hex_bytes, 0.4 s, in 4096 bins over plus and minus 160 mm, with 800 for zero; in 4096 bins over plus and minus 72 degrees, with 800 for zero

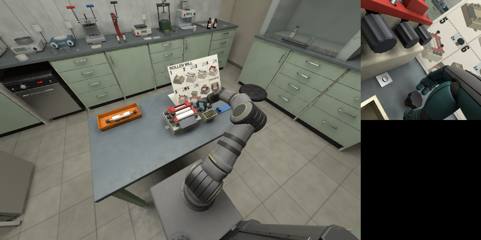R 151 614 628, 0 100 0, -69 0 73, 40, tips 13 13 104, 17 65 105, 3 66 105. Base. Head -29 50. Camera 642, 0 76 65, 100 0 0

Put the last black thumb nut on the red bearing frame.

800800800800800800C7080988B80080077E80080777E801800800800800800
